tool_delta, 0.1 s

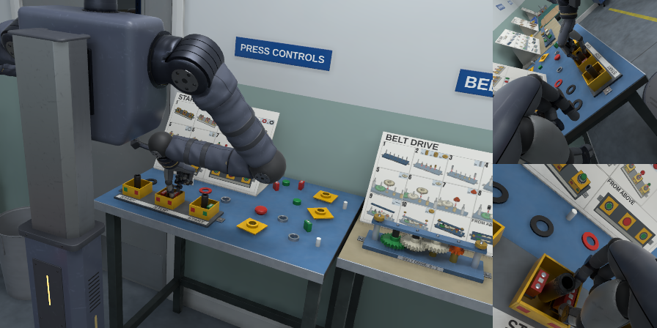R -169 648 1315, -1 100 1, 42 -1 91, 10, tips 15 29 124, 16 63 125, 7 45 63, -10 43 56, -22 42 51. L -525 529 1529, 22 97 -13, -83 26 49, 19, tips 15 -23 125, 15 -70 125, 6 -43 74, -10 -41 66, -22 -39 59. Camera 700, 3 38 93, 100 -8 0

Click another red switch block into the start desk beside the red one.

R501501503500500500490t503526490i505474489m500500500r500500500l501499501 L500500500500500500501t500500500i500501500m500500500r500500499l500500499
